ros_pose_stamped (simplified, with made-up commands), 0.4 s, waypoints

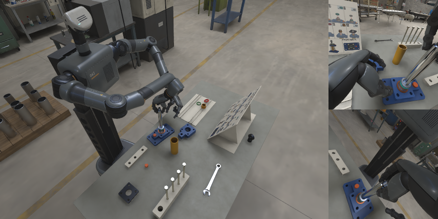R 438 73 1018, -1 -1 -100, -98 -18 1, 16, tips 17 29 123, 25 62 125, 6 62 125, -14 43 56. L 474 168 919, -24 -66 -72, -96 25 9, 38, tips 17 -10 124, 27 -85 125, 6 -44 75, -13 -40 67. Base. Camera 863 -628 1839, -35 62 -70, 90 44 -6
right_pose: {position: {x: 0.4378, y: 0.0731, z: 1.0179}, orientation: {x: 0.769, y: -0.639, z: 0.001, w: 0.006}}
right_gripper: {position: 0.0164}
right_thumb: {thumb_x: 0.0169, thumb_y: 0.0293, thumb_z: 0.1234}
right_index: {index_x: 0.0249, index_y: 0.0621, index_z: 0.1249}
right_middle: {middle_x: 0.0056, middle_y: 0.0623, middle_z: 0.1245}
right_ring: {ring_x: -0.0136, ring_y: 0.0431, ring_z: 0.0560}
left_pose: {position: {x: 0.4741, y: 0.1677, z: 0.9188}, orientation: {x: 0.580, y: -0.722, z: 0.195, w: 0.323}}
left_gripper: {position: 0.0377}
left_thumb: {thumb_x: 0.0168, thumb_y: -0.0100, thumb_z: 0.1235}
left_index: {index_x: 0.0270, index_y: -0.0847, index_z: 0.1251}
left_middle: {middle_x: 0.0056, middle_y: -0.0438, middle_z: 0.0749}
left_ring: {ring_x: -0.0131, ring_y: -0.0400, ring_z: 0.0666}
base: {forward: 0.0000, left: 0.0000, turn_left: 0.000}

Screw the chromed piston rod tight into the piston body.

right_pose: {position: {x: 0.4380, y: 0.0732, z: 1.0180}, orientation: {x: 0.767, y: -0.641, z: 0.002, w: 0.005}}
right_gripper: {position: 0.0025}
right_thumb: {thumb_x: 0.0199, thumb_y: 0.0473, thumb_z: 0.1184}
right_index: {index_x: 0.0239, index_y: 0.0521, index_z: 0.1221}
right_middle: {middle_x: 0.0056, middle_y: 0.0533, middle_z: 0.1205}
right_ring: {ring_x: -0.0135, ring_y: 0.0431, ring_z: 0.0559}
left_pose: {position: {x: 0.4738, y: 0.1673, z: 0.9197}, orientation: {x: 0.578, y: -0.721, z: 0.197, w: 0.327}}
left_gripper: {position: 0.0276}
left_thumb: {thumb_x: 0.0173, thumb_y: -0.0199, thumb_z: 0.1232}
left_index: {index_x: 0.0264, index_y: -0.0741, index_z: 0.1245}
left_middle: {middle_x: 0.0056, middle_y: -0.0438, middle_z: 0.0727}
left_ring: {ring_x: -0.0131, ring_y: -0.0407, ring_z: 0.0649}
base: {forward: 0.0000, left: 0.0001, turn_left: 0.000}
